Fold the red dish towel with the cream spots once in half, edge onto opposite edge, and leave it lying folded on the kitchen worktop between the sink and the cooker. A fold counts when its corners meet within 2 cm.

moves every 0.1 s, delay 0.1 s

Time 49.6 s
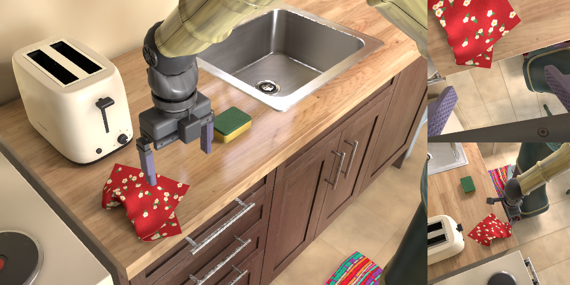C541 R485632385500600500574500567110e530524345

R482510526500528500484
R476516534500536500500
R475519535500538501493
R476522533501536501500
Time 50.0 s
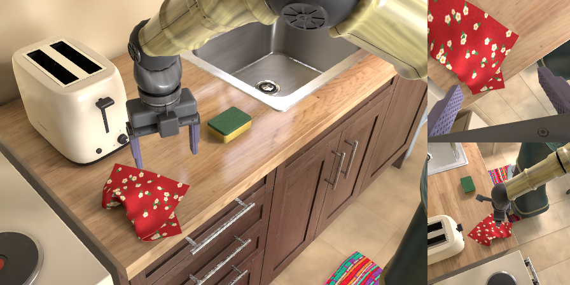C541 R475638398500600500597500524087e522537351

R478525532501534501495
R481529527500530501500
R484532523500525501497
R488532516500518501500
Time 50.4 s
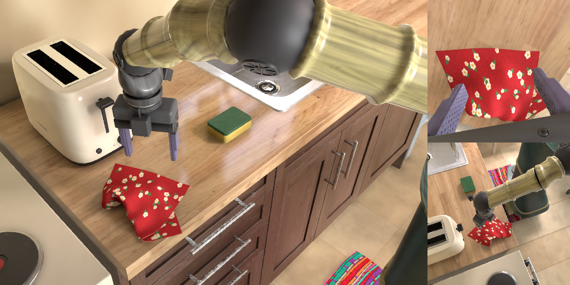C541 R468649408501600500599499483079e516551357

R492531511500512501500
R495528507501508501500
R498525504
R499521501500501500500e498518502
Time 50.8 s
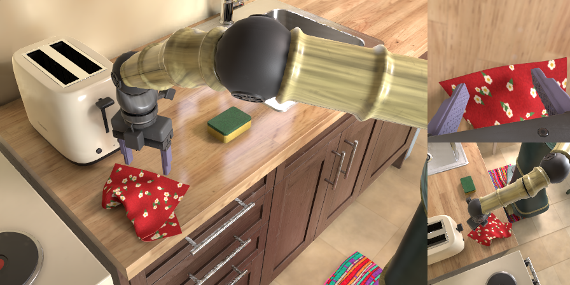C541 R464663413500600500594500467079e513567364

R501516501500501500500e498514502
R503508503500503500500e500505502
R507502505500505500500e500500502
R511502506500508500497e500498500
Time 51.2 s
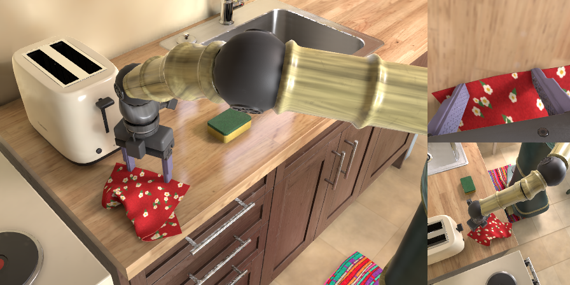C541 R465667414500600500593500464079e513570365

R513502506500510500509
R515502506500511500500
R517502505500513500500
R517502502500514499500
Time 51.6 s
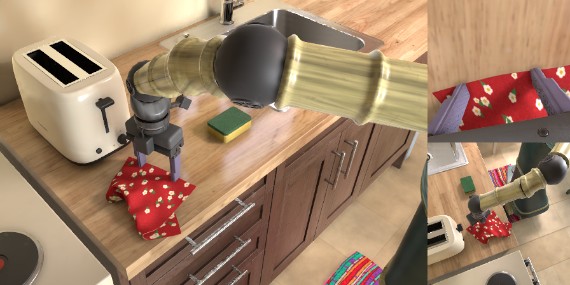C541 R470667416499600500587500450078e513568365

R517502500501513499500
R516502498501512500500
R514502498500511500500
R509502499
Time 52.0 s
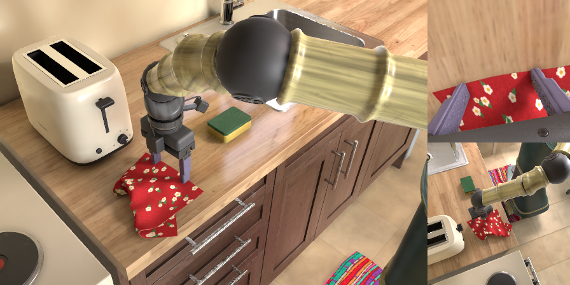C541 R477667416499600500576500435078e513565363

R503502499500502499500
R501502499
hold
R501500499500500500497
